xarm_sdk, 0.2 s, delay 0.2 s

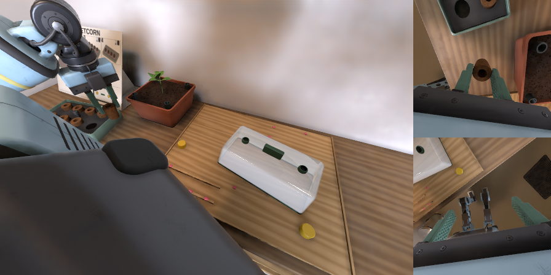R 339 -136 271, 0 0 -100, 0 -100 0, 110. L 242 533 141, 0 5 -100, 100 1 0, 35. Base. Head 46 48. Camera 193 57 411, 47 48 -74, 72 -70 0
right.set_servo_cartesian([339.0, -136.5, 271.0, 180.0, 0.0, 0.0])
right.set_gripper_position(850)
left.set_servo_cartesian([242.3, 533.1, 141.1, 179.9, -2.8, 90.6])
left.set_gripper_position(268)
base.move(0.0, 0.0, 0.0)
head.move(45.7, 47.6)

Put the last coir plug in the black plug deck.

right.set_servo_cartesian([339.0, -136.6, 271.0, 180.0, 0.0, 0.0])
left.set_servo_cartesian([204.2, 586.3, 133.6, 180.0, -2.9, 106.4])
left.set_gripper_position(233)
